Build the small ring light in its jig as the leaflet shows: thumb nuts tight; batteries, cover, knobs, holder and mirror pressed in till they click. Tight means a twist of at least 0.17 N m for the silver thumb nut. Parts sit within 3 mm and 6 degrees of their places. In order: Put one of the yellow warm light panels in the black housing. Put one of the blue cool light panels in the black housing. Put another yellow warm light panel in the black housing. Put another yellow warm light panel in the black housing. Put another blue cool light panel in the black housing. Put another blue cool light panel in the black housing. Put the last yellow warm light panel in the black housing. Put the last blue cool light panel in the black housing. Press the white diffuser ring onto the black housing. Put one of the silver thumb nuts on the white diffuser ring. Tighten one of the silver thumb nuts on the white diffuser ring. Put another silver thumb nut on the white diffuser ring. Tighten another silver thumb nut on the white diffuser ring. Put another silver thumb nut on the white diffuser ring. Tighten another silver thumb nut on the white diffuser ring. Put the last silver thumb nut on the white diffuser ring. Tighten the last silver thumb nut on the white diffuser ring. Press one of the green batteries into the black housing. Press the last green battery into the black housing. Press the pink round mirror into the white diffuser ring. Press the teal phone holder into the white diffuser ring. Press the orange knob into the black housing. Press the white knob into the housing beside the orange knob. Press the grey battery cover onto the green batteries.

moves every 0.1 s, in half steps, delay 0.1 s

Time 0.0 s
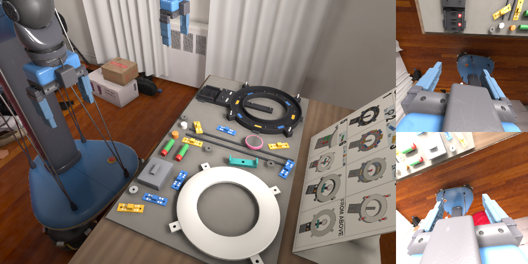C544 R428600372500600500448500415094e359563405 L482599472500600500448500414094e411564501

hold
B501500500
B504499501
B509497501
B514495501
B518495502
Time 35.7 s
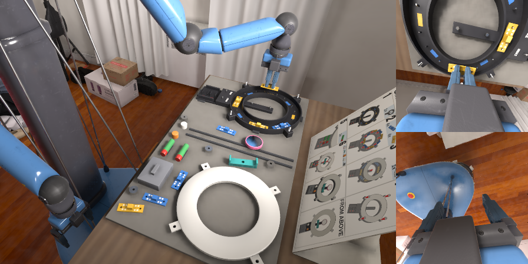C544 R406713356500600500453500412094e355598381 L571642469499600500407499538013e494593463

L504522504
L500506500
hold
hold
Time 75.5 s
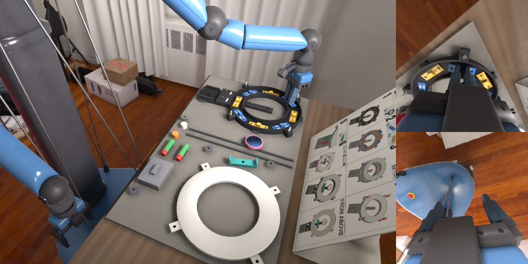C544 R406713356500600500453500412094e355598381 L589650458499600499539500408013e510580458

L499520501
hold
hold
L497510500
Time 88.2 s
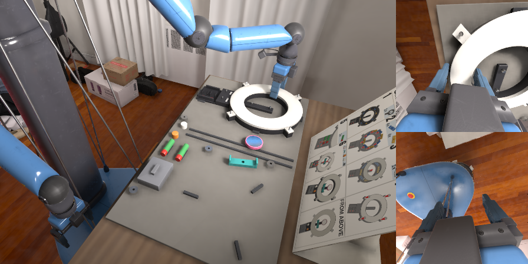C544 R406713356500600500453500412094e355598381 L579650470500600500443500418061e500589463

L499462490500494500500
L493460473500486500473
L484472443500476500500
L479488418500468500500
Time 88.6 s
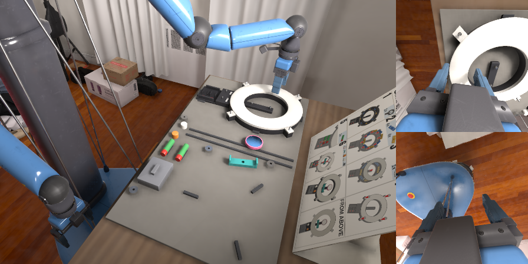C544 R406713356500600500453500412094e355598381 L579643467500600500448500415061e499589461

L475496405500464500500
L473498401499462501500
L475498399499462501500
L476498401500464500500
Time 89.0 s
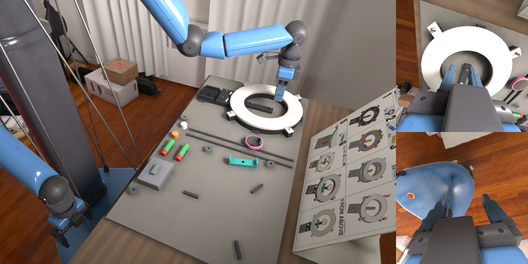C544 R406713356500600500453500412094e355598381 L574641450500600500469500405034e495593453

L477498405500464500500
L477498405499462501500
L477498405499462501500
L475500405500462500500
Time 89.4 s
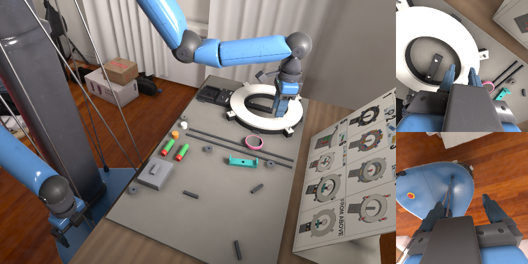C544 R406713356500600500453500412094e355598381 L569641426500600500500500400034e492594445

L473500403499464499500
L473500403499464499500
L475498405500462500500
L477500405499462501500
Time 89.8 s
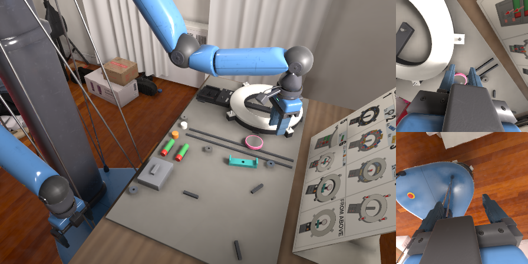C544 R406713356500600500453500412094e355598381 L563641404500600500528500404034e490593436

L476510409497464500500
L477522419499466499500
L484534449500474500500
L493534479500482500500
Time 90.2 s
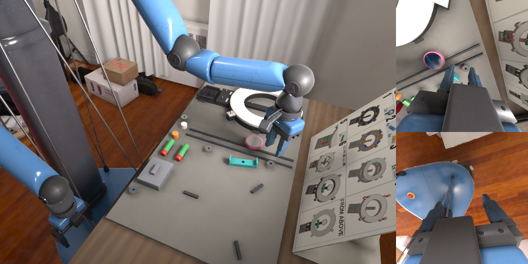C544 R406713356500600500453500412094e355598381 L558643386500600500551500414034e490590427

L499522496
L500508500
hold
hold
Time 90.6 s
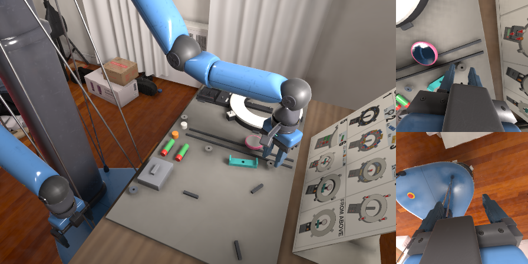C544 R406713356500600500453500412094e355598381 L557648381500600500560501420034e491589426

L499504499500484500500
L499510499500470500500
L499510499500466500500
L500510500499470499500
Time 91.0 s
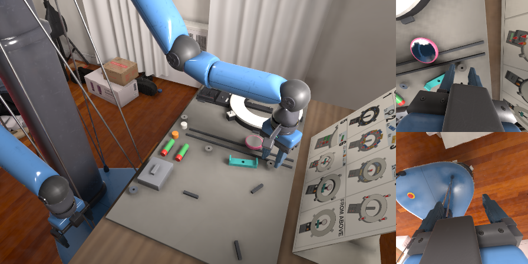C544 R406713356500600500453500412094e355598381 L557650381500600500569500428034e490589426

L500514500499482499500
L497516500
L499510499
hold
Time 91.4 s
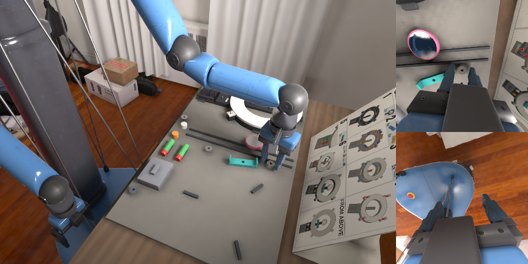C544 R406713356500600500453500412094e355598381 L556653381500600500579500438034e490589426

hold
L500500500500500500466
hold
hold
hold
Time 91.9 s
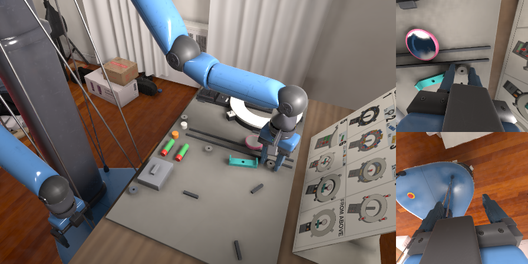C544 R406713356500600500453500412094e355598381 L556653381500600500579500438027e490589426

hold
hold
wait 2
L500490500
L499480501
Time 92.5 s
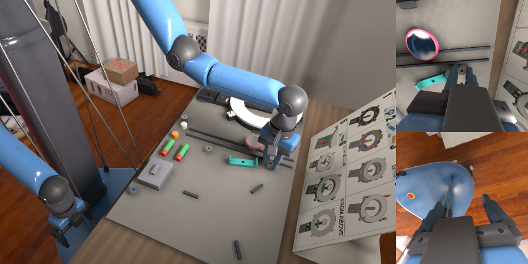C544 R406713356500600500453500412094e355598381 L556653381500600500579500438022e490589426

L499468501
L501458501
L503452503
L503450509
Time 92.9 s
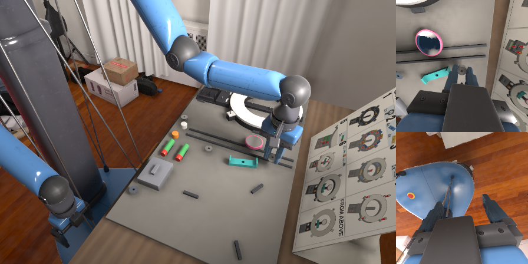C544 R406713356500600500453500412094e355598381 L556645381500600500579499438022e490589426

L515452524
L528458543
L540474561
L548492576501498501500
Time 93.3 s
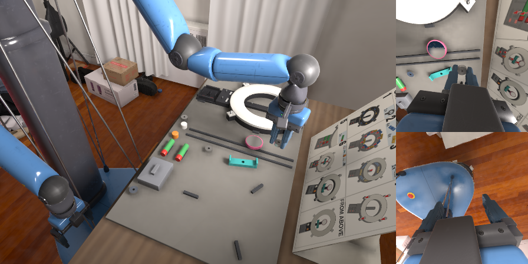C544 R406713356500600500453500412094e355598381 L561636388500600500579499438022e492589428

L553500580
L553500580500500500500
L550500574
L544502566
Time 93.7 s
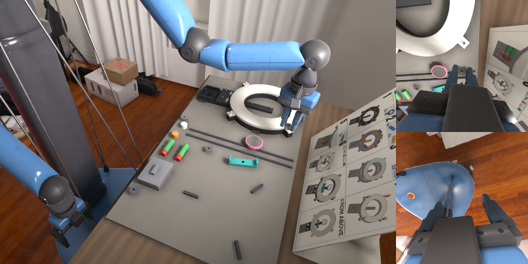C544 R406713356500600500453500412094e355598381 L572635406499600500579500439022e498587435

L532504547
L519508529
L508508511
hold
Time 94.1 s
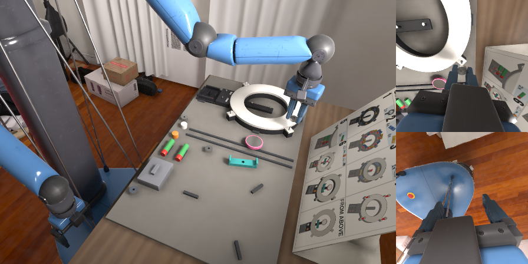C544 R406713356500600500453500412094e355598381 L578637415499600500579500439022e502585439

hold
hold
hold
L497518500499500501500
L496536499496500501500
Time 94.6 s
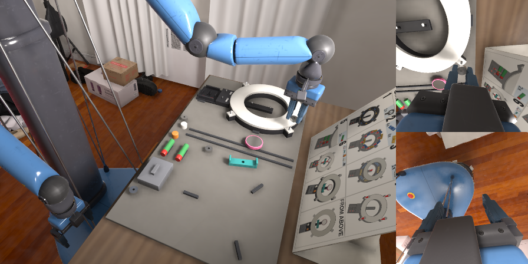C544 R406713356500600500453500412094e355598381 L578637415500600500579500439022e502585439

L499532499
L500518500
L500510500
L497508500
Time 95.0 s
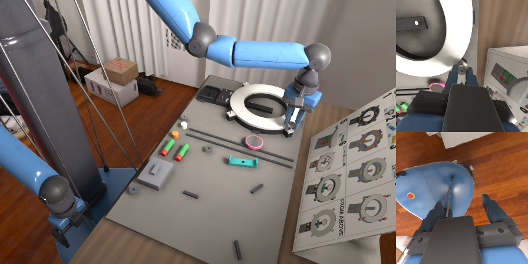C544 R406713356500600500453500412094e355598381 L578643415499600498579500439022e502585439

L499508501
L499512501
L500510500
hold
